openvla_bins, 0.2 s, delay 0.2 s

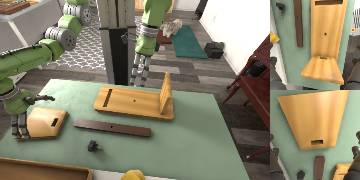R -421 117 545, 5 66 75, 9 -75 66, 126, tips 18 -92 135, 18 92 135, -18 92 135, -18 -92 135. L 18 -71 516, -18 79 59, 12 -58 81, 126, tips 18 93 134, 18 -93 134, -18 -93 134, -18 93 134. Base. Camera 572, 4 -67 -74

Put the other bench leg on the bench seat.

127 129 130 129 124 128 255 128 128 128 128 128 128 128 128 128 128 128 128 128 128 128 128 128 128 255 128 128 128 128 128 128 128 128 128 128 128 128 128 128 128
